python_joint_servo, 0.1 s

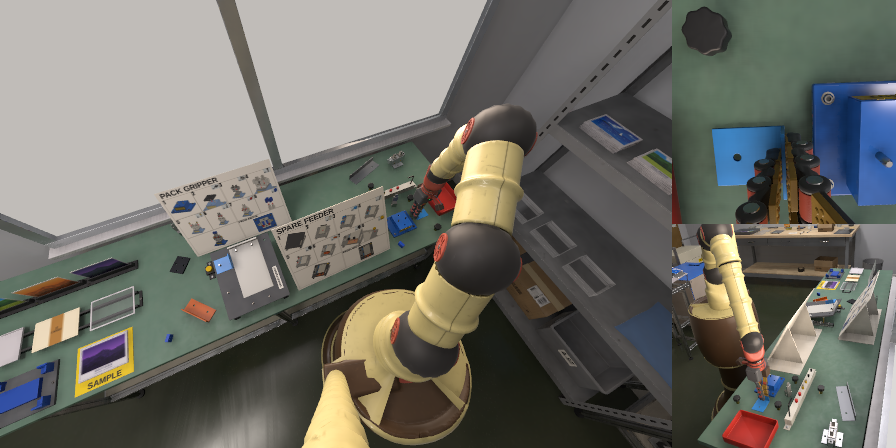R joints 27 32 35 86 1 28 -44, 543 -256 27, 0 0 -100, -28 96 0, 2. Torso joints 260. Base. Camera 43 179 953, 47 -6 -88, -13 -99 0
arm.servo_j([0.466, 0.551, 0.610, 1.495, 0.011, 0.484, -0.762])
arm.gripper.move(0.002)
torso.move(0.260)
base.move(0.000, 0.000, 0.000)

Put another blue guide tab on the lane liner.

arm.servo_j([0.463, 0.549, 0.611, 1.497, 0.011, 0.482, -0.758])
arm.gripper.move(0.000)
